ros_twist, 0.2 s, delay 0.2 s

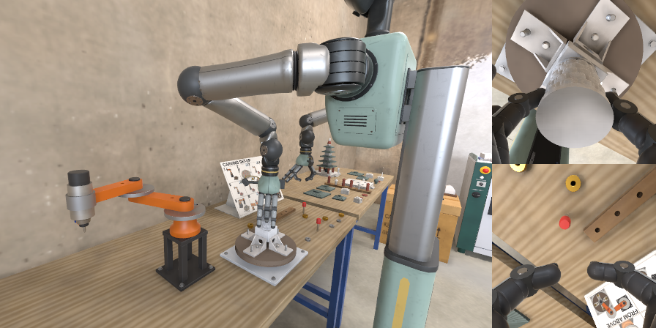R 393 -325 180, 0 0 -100, 63 78 0, 22, tips 0 -21 129, 23 101 130, 0 19 131, -23 102 129. L 305 138 162, 0 0 -100, 52 -85 0, 49, tips 0 35 145, 23 -78 145, 0 -32 146, -23 -78 145. Base. Camera -128 801 496, 62 -76 -19, -77 -64 4

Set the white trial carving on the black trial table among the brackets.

right_twist: {linear: {x: 0.000, y: 0.000, z: 0.000}, angular: {x: 0.00, y: 0.00, z: 0.00}}
right_gripper: {position: 0.023}
right_thumb: {thumb_x: 0.000, thumb_y: 0.000, thumb_z: 0.000}
right_index: {index_x: 0.000, index_y: 0.000, index_z: 0.000}
right_middle: {middle_x: 0.000, middle_y: 0.000, middle_z: 0.000}
right_ring: {ring_x: 0.000, ring_y: 0.000, ring_z: 0.000}
left_twist: {linear: {x: 0.001, y: 0.001, z: -0.023}, angular: {x: 0.00, y: 0.00, z: 0.00}}
left_gripper: {position: 0.034}
left_thumb: {thumb_x: 0.000, thumb_y: 0.000, thumb_z: 0.000}
left_index: {index_x: 0.000, index_y: 0.000, index_z: 0.000}
left_middle: {middle_x: 0.000, middle_y: 0.000, middle_z: 0.000}
left_ring: {ring_x: 0.000, ring_y: 0.000, ring_z: 0.000}
cmd_vel: {linear: {x: 0.000, y: 0.000}, angular: {z: 0.00}}
